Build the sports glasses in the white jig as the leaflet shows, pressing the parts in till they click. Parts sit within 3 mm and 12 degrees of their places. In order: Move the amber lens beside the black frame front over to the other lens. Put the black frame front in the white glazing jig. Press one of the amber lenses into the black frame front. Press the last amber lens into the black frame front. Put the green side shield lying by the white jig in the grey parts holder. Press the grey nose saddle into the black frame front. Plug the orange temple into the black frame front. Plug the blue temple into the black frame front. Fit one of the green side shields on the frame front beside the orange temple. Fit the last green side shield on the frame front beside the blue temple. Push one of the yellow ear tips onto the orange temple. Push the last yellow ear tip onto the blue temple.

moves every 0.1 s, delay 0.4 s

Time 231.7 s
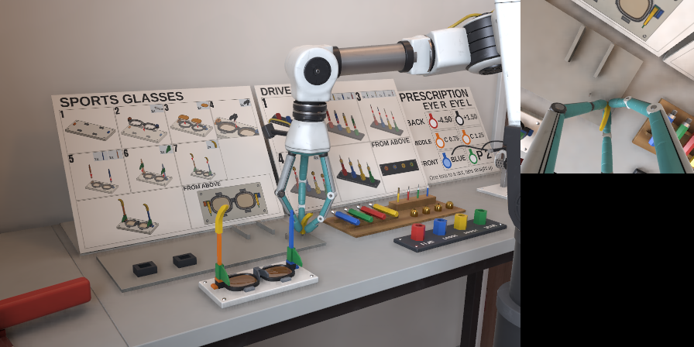C514 R519585491497600505586501551006t500493700i509505699m490505699e607502511

hold
hold
hold
R500487496
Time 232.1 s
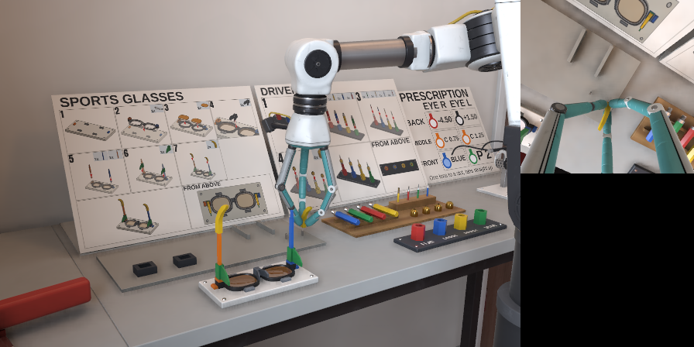C514 R519582491497600505586501552006t500493699i508505699m490506699e607500511

R499475493500499499500
R498458490
R497448487499498499500
R496443481499498499500
R495445474499498499500
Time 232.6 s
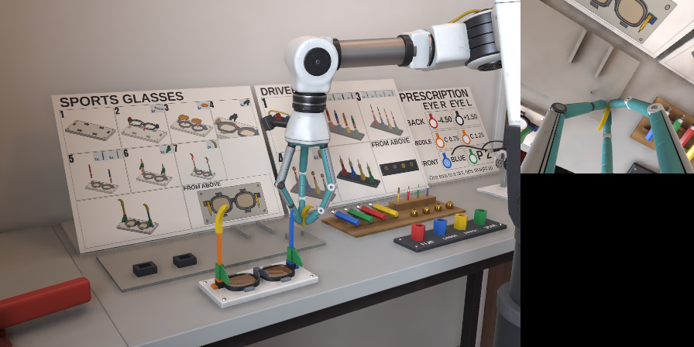C514 R519581491497600505586500551006t500493699i508505699m490506699e607500512

R492455462499498499500
R490468451499498499500
R488481443498498499500t500503499i494498498m507498498
R488491439498498499500
